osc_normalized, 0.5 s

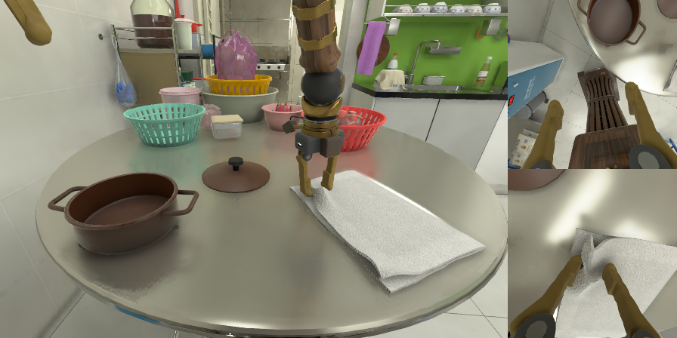R 412 -459 766, -3 -8 -100, -32 -94 9, 36. L 430 -13 1037, 0 0 -100, 0 -100 0, 100. Camera 158 -60 1020, 68 -59 -43, -65 -76 1

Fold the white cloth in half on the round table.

[-0.286, 0.221, 0.252, 0.118, -0.042, 0.004, 0.44, 0.000, 0.000, 0.000, 0.000, 0.000, 0.000, -1.00]
